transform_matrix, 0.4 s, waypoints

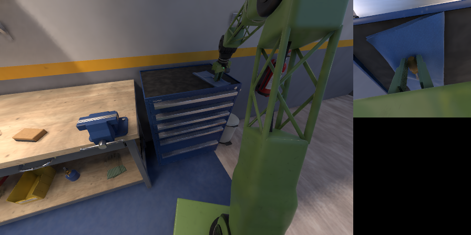R 870 29 970, 19 2 -98, -52 85 -8, 22. Base. Head 8 42. Camera 23 206 1343, 74 10 -67, 14 -99 0
matrix: -0.830 -0.525 0.189 0.870 -0.531 0.847 0.021 0.029 -0.171 -0.083 -0.982 0.970; gripper: 0.022
base: 0.000 0.000 0.000
head: 0.138 0.732

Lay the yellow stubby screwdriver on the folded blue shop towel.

matrix: -0.830 -0.524 0.189 0.870 -0.530 0.848 0.021 0.030 -0.171 -0.083 -0.982 0.966; gripper: 0.013
head: 0.140 0.733
